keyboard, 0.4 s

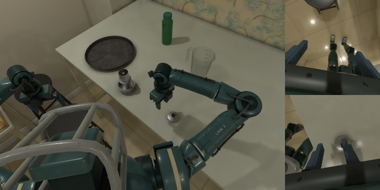R 34 701 452, 0 100 0, 71 0 71, 42. L -466 630 414, 0 100 0, 98 0 20, 110. Base. Camera 812, -7 81 58, 100 8 0

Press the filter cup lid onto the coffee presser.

R> d22 f18 s7
